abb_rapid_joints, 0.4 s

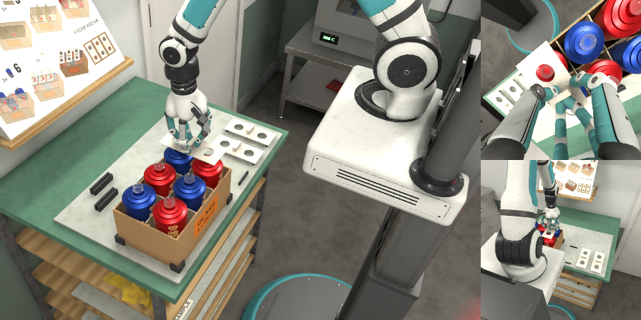R joints -12 36 117 4 34 9, 482 102 235, -12 2 -99, 99 0 -12, 8, tips 0 -15 148, 35 -11 147, 6 8 146, -6 8 146, -35 -11 147. Torso joints 945. Base. Camera 42 810 967, 28 -67 -69, -89 -44 6
MoveAbsJ [-12.1,35.8,116.7,4.3,34.0,8.5], vmax, fine, tool0;
g_MoveTo 8.1;
Set_thumb [0.0,-15.1,148.2];
Set_index [34.6,-11.1,146.9];
Set_middle [6.4,8.4,146.0];
Set_ring [-6.4,8.3,145.9];
Set_little [-35.0,-11.5,146.8];
Set_torso [945.3];
Set_base [0.0,0.0,0.0];

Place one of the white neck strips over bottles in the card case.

MoveAbsJ [-12.0,38.5,116.0,4.6,31.9,8.2], vmax, fine, tool0;
g_MoveTo 0.0;
Set_thumb [0.0,-6.3,144.1];
Set_index [34.5,-11.6,147.2];
Set_middle [1.5,2.0,141.3];
Set_ring [-1.4,1.7,141.1];
Set_little [-34.6,-11.1,147.4];
